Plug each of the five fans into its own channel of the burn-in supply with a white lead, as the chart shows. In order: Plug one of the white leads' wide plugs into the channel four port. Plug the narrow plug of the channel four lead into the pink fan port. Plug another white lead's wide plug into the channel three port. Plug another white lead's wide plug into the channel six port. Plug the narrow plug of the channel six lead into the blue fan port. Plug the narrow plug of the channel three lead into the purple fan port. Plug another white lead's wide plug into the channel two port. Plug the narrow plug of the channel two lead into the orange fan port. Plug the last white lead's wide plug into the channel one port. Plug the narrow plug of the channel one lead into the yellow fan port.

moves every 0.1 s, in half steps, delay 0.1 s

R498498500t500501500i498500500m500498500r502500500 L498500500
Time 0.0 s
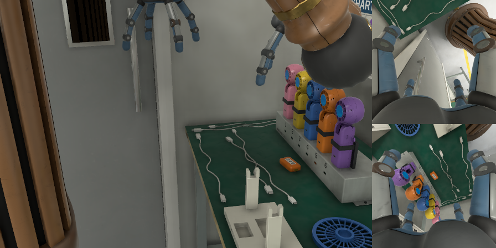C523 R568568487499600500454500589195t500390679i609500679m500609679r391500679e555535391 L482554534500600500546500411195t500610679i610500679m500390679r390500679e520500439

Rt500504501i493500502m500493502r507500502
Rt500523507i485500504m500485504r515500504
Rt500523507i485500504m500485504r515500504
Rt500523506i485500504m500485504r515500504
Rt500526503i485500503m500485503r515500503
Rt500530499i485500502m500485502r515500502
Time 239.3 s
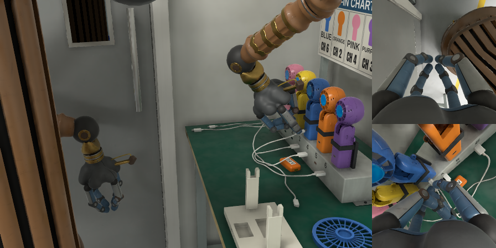C523 R581622524561579505421561492000t500534615i511499679m499491639r489500679e581504448 L432683519513599509582494443015t500518679i518500678m500482679r483500678e328575493

Rt500500505i506501501r494500501
Rt500499504i506500501r494500501
Ri506500500r494500500
Rt500500505i506500500r494500500
Rt500500506i505500500r494500500
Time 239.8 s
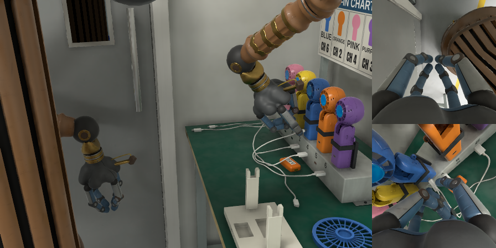C523 R581622524561579505421561492000t500534614i519500680m499491639r481500680e581504448 L432683519513599509582494443015t500518679i518500678m500482679r483500678e328575493

Ri502500499r498500499
Rt500500507
hold
hold
R491502493502498498500t500500505
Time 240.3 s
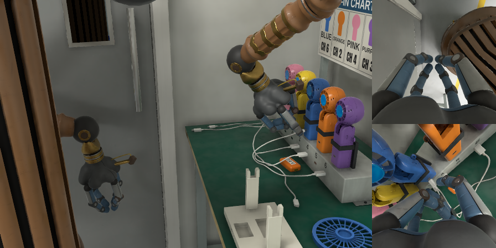C523 R581622524561579505421561492000t500534615i522500679m499492640r478500679e581504448 L432683519513599509582494443015t500518679i518500678m500482679r483500678e328575493

R485504492502494496500t500499504
R489504493
R496500496t500500505
Rt500500506
hold
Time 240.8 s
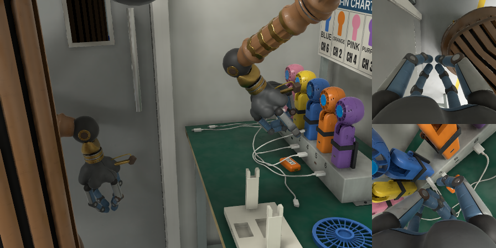C523 R579623523562578507423563490000t500534614i522500679m499491639r478500679e580505449 L432683519513599509582494443015t500518679i518500678m500482679r483500678e328575493

Rt500500507
R500504498501500494500
R502508498501500490500
R500508498501500488500t500500505
R500506500503498490500t500499504
hold
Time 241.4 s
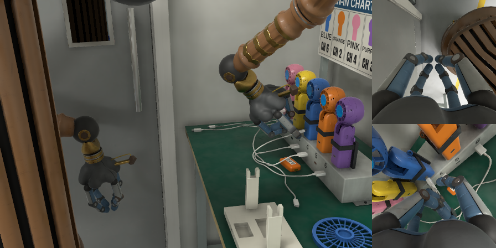C523 R579625523568573508427568490000t500534615i522500679m499492640r478500679e579507451 L432683519513599509582494443015t500518679i518500678m500482679r483500678e328575493

R500500496500500498500t500500505
Rt500500506
hold
Rt500500507i494500500r506500500
hold
Ri494500500r506500500
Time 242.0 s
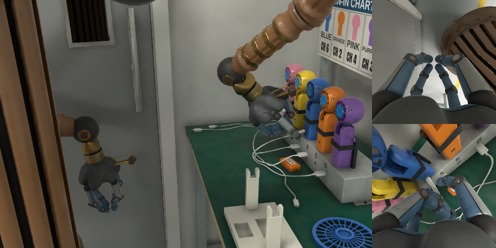C523 R579625523569572509428569490000t500534614i522500679m499491639r479500679e578508452 L432683519513599509582494443015t500518679i518500678m500482679r483500678e328575493

Rt500500505i494500500r506500500
Rt500499504i494500499r506500499
Ri494500499r506500499
Rt500500505
Rt500500506
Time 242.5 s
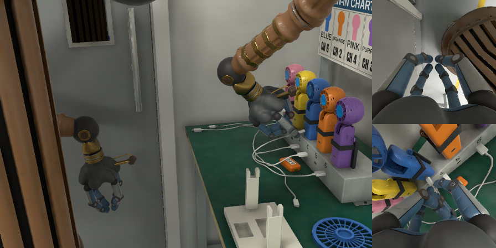C523 R579625523569572509428569490000t500534614i512500679m499491639r488500679e578508452 L432683519513599509582494443015t500518679i518500678m500482679r483500678e328575493

Ri498500500r503500500
Rt500500507i497500500r505500499
Ri496500499r506500498
Ri494500498r507499497
Rt500500505i493499497
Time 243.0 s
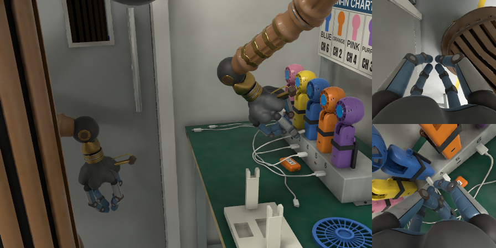C523 R579625523569572509428569490000t500534615i511500680m499492639r490500680e578508452 L432683519513599509582494443015t500518679i518500678m500482679r483500678e328575493

Rt500499504i492499496r507498496
R502494496503500506500i492498495r506498496
R504490496505500512500t500500505i494498496r504498497
R504488496505500513500t500500506i495498497r503499498
R504488496505500513500
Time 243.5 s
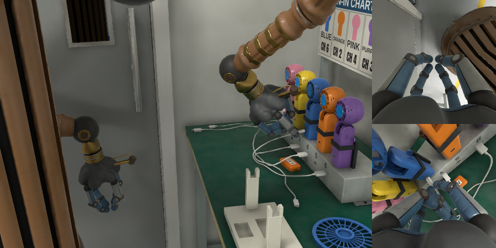C523 R579624523566575510426566491000t500534614i510500679m499491639r489500680e580507449 L432683519513599509582494443015t500518679i518500678m500482679r483500678e328575493

R502492498503500510500
hold
Rt500500508i500501500r502500499
Rt500500505i500501499r503500498
R502498498t500500504r505500497
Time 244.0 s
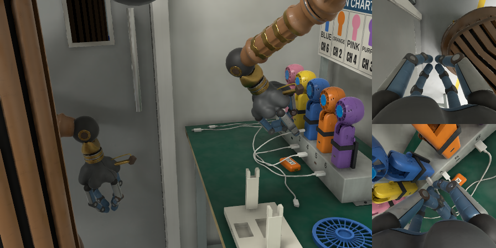C523 R579623523560579511421561493000t500534615i510500679m499492640r489500680e582505445 L432683519513599509582494443015t500518679i518500678m500482679r483500678e328575493

R504496498i498500498r506499496
R506494497t500500505i497500498r506499497
R506496497t500500506i495498498r506497497
R506498497
R508498499
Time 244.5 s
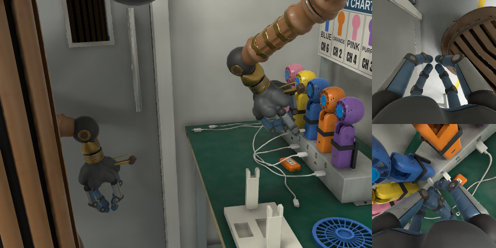C523 R580622523560579511421561493000t500534614i511502679m499491639r490502679e583504445 L432683519513599509582494443015t500518679i518500678m500482679r483500678e328575493

R510498499
hold
Rt500500505i498496500r500496501
Rt500499504i497493499r500494500
Ri495491498r500491500
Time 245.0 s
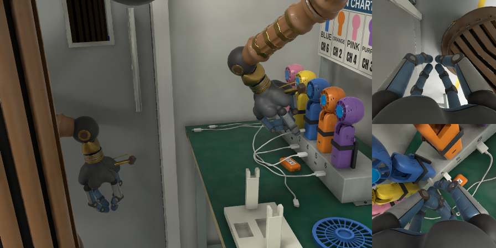C523 R580622523560579512421561492000t500534615i511503679m499492640r490503679e583504444 L432683519513599509582494443015t500518679i518500678m500482679r483500678e328575493

Rt500500505i494490498r501490500
R512498497t500500506i493490497r502490499
R516498498i494491496r503491498
R520498498
R522498500
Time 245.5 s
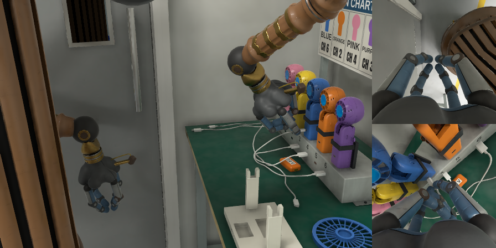C523 R580622523559580512421560492000t500534614i509500679m499491639r489500680e583504444 L432683519513599509582494443015t500518679i518500678m500482679r483500678e328575493

R524498499t500500507i500500499r502501499
R524500499t500500505r504501499
R522502498t500500504i500498500r505500499
Ri499491500r506493498
Rt500500505i496490500r506490498
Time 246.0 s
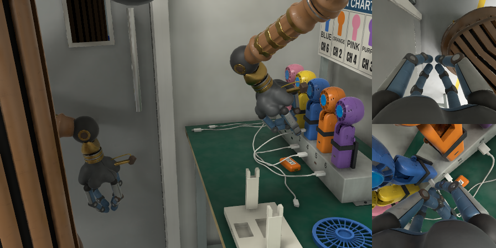C523 R582622524559580512421560492000t500534614i512507679m499491640r490506679e583504444 L432683519513599509582494443015t500518679i518500678m500482679r483500678e328575494

R512498497t500500506i494490499
hold
R512498497
R508500497t500500507i498494498r500494499
R502500496i501491499r498491499
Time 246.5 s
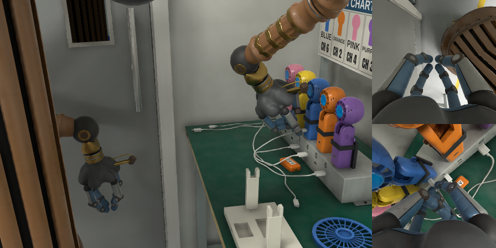C523 R582622523559580511421560492000t500534614i511504681m499491639r490504680e583504444 L432683519513599509582494443015t500518679i518500678m500482679r483500678e328575494

R496500496t500500505i502490500r497490500
R493500495t500499504i500490498r499490499e497498506
R496498496i497493497r501492498
Rt500500505i494499496r505496498
hold
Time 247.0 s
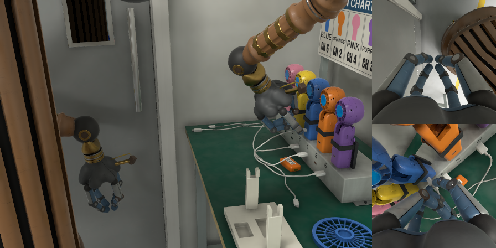C523 R580622523560579511421561493000t500534614i513494679m499491639r487496679e583504444 L432683519513599509582494443015t500518679i518500678m500482679r483500678e329574494

hold
Rt500500507i506499500r494500500
Rr494499501
Ri506497501
Rt500500505i506499501r494500501
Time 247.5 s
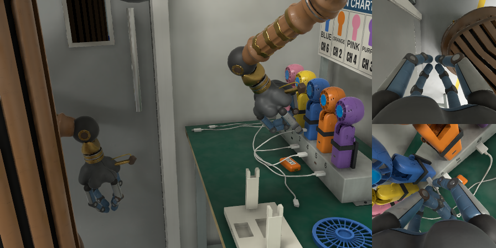C523 R580622523560579511421561493000t500534615i515494678m499492640r485495679e583504445 L432683519513599509582494443015t500518679i518500678m500482679r483500678e329574493

Rt500499504i503503500r497503499
Ri502506500r498504499
Rt500500505i500506500r500504499
Rt500500506
Rt500500507i500502500r500502500
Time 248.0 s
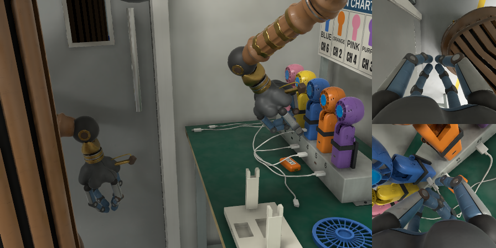C523 R580622523560579511421561493000t500534614i520498679m499491639r480498679e583504445 L432683519513599509582494443015t500518679i518500678m500482679r483500678e329574493

Rr500501500
hold
hold
R487484495496500502500t500500505
R477470494492502505500t500499504
R469468489492512503500
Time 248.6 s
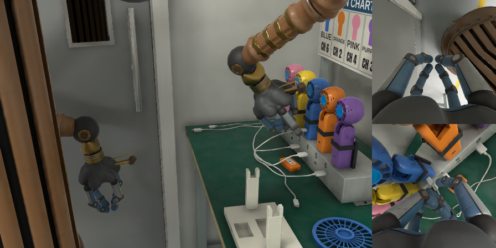C523 R579621523560580510421560492000t500534615i520500679m499492640r480500679e582503445 L432683519513599509582494443015t500518679i518500678m500482679r483500678e328574493

R461476478494522503500t500500505
R450480469498534502500t500500506e487508526 Le502504502
R443484460498544500500t500500507e483518530
R445490456498552500500t500500507e485528526
R459496452498556500500e490534515
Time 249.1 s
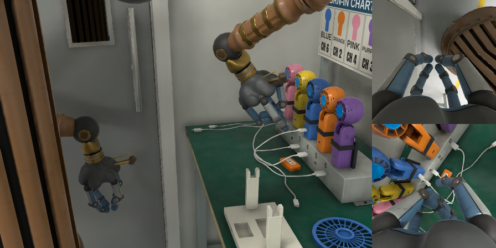C523 R567614516558581493419558510000t500534614i520500679m499491639r480500679e580503450 L432683519513599509582494443015t500518679i518500678m500482679r483500678e328574494

R477506452498558498500e494540505
R493518452498558500500t500500505e499546494
R505524451500558500500t500499504e503542488
R509524453500556500500
R511524453498556500500t500500505
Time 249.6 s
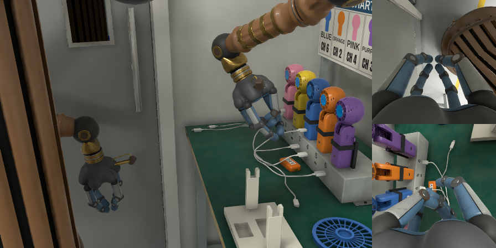C523 R562617502546581464436558550000t500534614i520500679m499492640r480500679e579513449 L432683519513599509582494443015t500518679i518500678m500482679r483500678e328574494

R511524453498556500500t500500506
R511526451500556500500t500500507e512538461
R511526451500554500500t500500507e513530456
R513526450500554500500e513532452
R515532448500554500500e512536446
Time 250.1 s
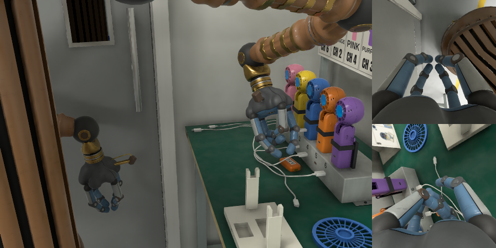C523 R564624489521581445470559575000t500534614i520500679m499491639r480500679e583523439 L432683519513599509582494443015t500518679i518500678m500482679r483500678e328574493

R517544450500550500500t500500505e509540449
R519552454500540500500t500499504
R516550462500528500500
R513540472500518500500t500500505
R506522485502508500500t500500506
